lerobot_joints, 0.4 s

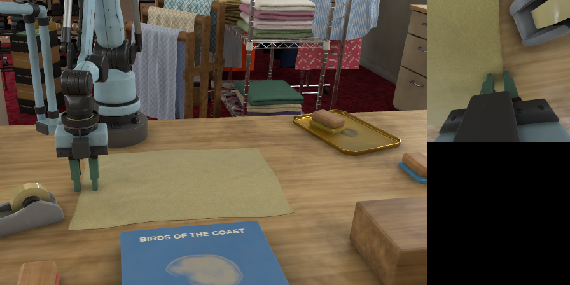R joints 59 15 153 0 90 -13, 145 -237 13, 0 0 -100, -71 -70 0, 24. Camera 808 -797 495, -49 77 -41, 83 55 4
{"j1.pos": 58.8, "j2.pos": 15.4, "j3.pos": 153.5, "j4.pos": 0.3, "j5.pos": 90.1, "j6.pos": -13.3, "grip.pos": 25}

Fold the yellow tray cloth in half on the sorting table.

{"j1.pos": 58.4, "j2.pos": 15.5, "j3.pos": 153.9, "j4.pos": 0.0, "j5.pos": 89.8, "j6.pos": -13.0, "grip.pos": 19}
